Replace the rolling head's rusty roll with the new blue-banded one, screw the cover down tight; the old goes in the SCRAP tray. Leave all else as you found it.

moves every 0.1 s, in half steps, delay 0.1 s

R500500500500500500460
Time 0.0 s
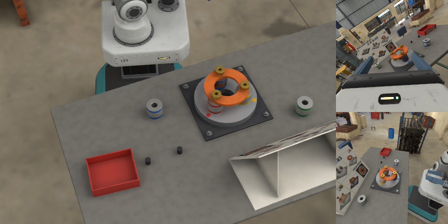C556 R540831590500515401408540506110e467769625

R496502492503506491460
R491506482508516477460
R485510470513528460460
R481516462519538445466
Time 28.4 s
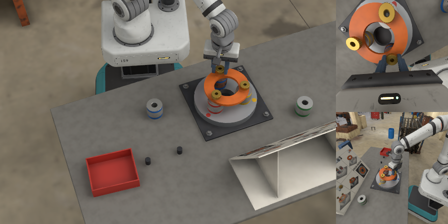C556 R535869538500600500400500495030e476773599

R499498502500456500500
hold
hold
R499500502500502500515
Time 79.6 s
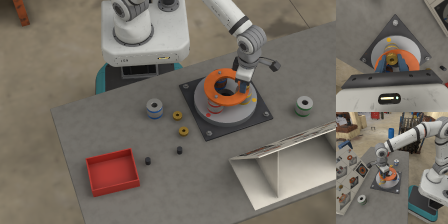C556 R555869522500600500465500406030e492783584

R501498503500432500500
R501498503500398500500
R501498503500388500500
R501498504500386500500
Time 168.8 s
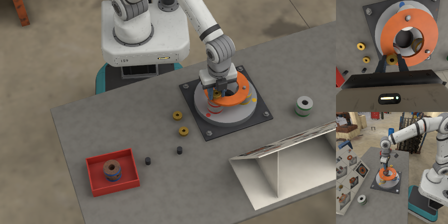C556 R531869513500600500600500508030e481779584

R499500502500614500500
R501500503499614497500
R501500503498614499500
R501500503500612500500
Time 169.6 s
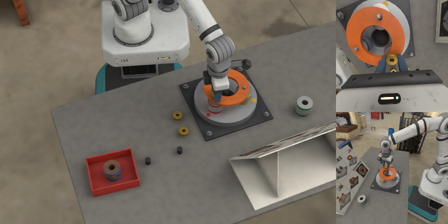C556 R531869513500600500497500400030e481779584

R501500503500606500500
R501498503500566500500
R501498503500524500500
hold
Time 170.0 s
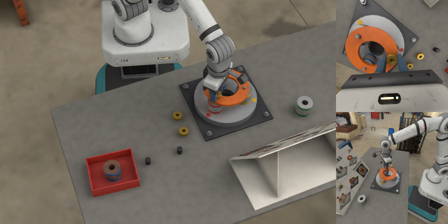C556 R531869513500600500449500414030e481779584

hold
R501498503500500500515
R501498503500500500509
hold
R500500500
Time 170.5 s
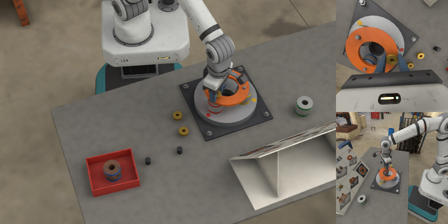C556 R531869513500600500449500414041e481779584

R498500499500492500500
R500500500500452500500
R500500500500412500500
R500500500500392500500
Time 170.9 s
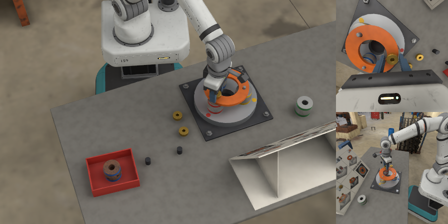C556 R531869513500600500480500402039e481779584

R500500500500388500500
R500498500500388500500
R500500500500388500500
R500500500500388500500
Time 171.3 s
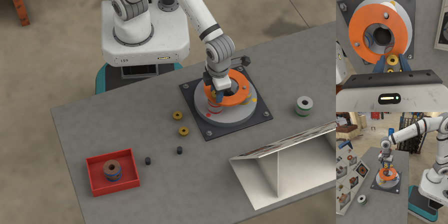C556 R531869513500600500559500419039e481779584

R500500500500386500500
R500498500500386500500
R500498500499388502500
R500500500499388502500
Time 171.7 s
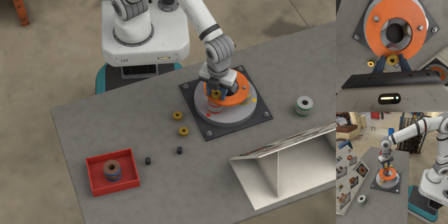C556 R531869513500600500598500480039e481779584

R500500500500388500500
R500500500500388500500
R500500500500388500500
R500500500499388502500
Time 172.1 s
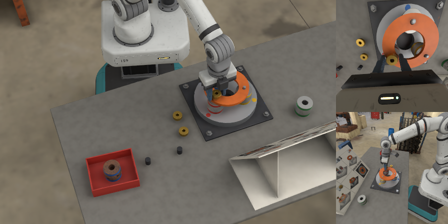C556 R531869513500600500580500559039e481779584

R500500500499388502500
R500498500500388500500
R500500500500388500500
R500500500500388500500
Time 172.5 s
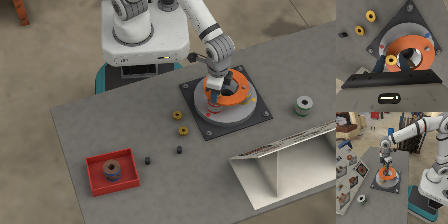C556 R531869513500600500510500599039e481779584

R499500502499386502500
R500498500499386502500
R500498500500388500500
R500500500500388500500
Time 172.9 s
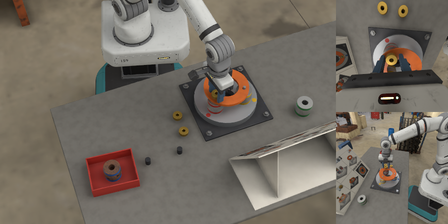C556 R531869513500600500432500574039e481779584

R500500500500388500500
R500500500500388500500
R500500500500396500500
R499500502500434500500
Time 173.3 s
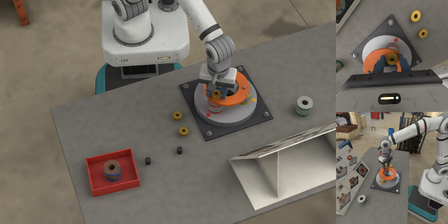C556 R531869513500600500400500500039e481779584

R500500500500476500500
hold
hold
R499498502500500500461
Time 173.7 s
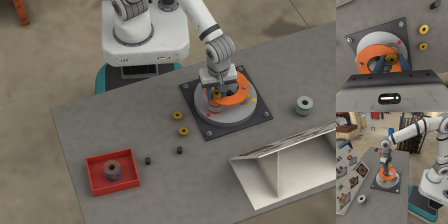C556 R531869513500600500402500481039e481779584

hold
hold
hold
hold
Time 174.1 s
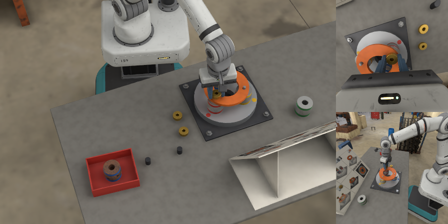C556 R531869513500600500402500480029e481779584

hold
R500500500500508500500
R500500500500546500500
R500500500500588500500
R500500500500608500500
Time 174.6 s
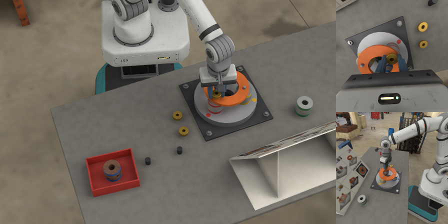C556 R531869513500600500401500514029e481779584

R500500500500612500500
R498500499500614500500
R498500499500614500500
R498500499500612500500
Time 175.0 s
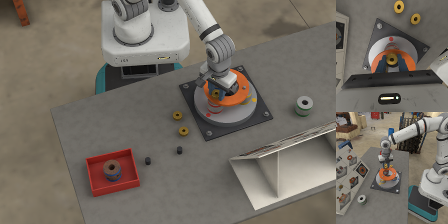C556 R532869513500600500436500577029e481779584

R497500501500612500500
R497500501500612500500
R497500501500612500500
R497500501498612499500
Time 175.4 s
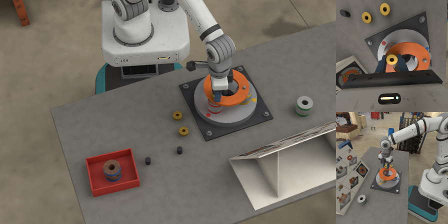C556 R532869513500600500513500599029e481779584

R497500503498614499500
R497500503500614500500
R499500504500612500500
R499500504500612500500
